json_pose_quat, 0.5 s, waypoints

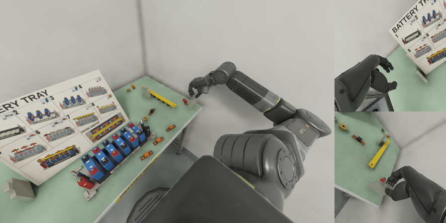R 344 -530 115, 3 -21 -98, 99 11 1, 7, tips 16 36 124, 23 58 125, 6 58 125, -9 40 58, -21 39 53. L 454 339 217, 0 0 -100, -100 0 0, 36, tips 15 -21 124, 24 -72 125, 6 -72 126, -10 -40 66, -21 -39 59. Base. Head -42 45. Camera 82 -56 532, 48 -47 -74, -67 -74 4
{"right": {"position": [0.344, -0.530, 0.115], "rotation": [0.081, 0.663, 0.741, -0.067], "gripper": 0.007, "thumb": [0.016, 0.036, 0.124], "index": [0.023, 0.058, 0.125], "middle": [0.006, 0.058, 0.125], "ring": [-0.009, 0.040, 0.058], "little": [-0.021, 0.039, 0.053]}, "left": {"position": [0.454, 0.339, 0.217], "rotation": [0.001, -0.706, 0.708, 0.001], "gripper": 0.036, "thumb": [0.015, -0.021, 0.124], "index": [0.024, -0.072, 0.125], "middle": [0.006, -0.072, 0.126], "ring": [-0.010, -0.040, 0.066], "little": [-0.021, -0.039, 0.059]}, "base": [0.000, 0.000, 0.000], "head": [-0.732, 0.787]}

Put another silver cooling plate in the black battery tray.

{"right": {"position": [0.351, -0.428, 0.156], "rotation": [0.094, 0.514, 0.851, -0.052], "gripper": 0.000, "thumb": [0.017, 0.056, 0.116], "index": [0.022, 0.048, 0.121], "middle": [0.005, 0.049, 0.121], "ring": [-0.010, 0.042, 0.056], "little": [-0.021, 0.040, 0.053]}, "left": {"position": [0.455, 0.340, 0.216], "rotation": [0.000, -0.706, 0.708, 0.001], "thumb": [0.015, -0.022, 0.124], "index": [0.024, -0.072, 0.126], "ring": [-0.010, -0.040, 0.065]}, "head": [-0.729, 0.787]}
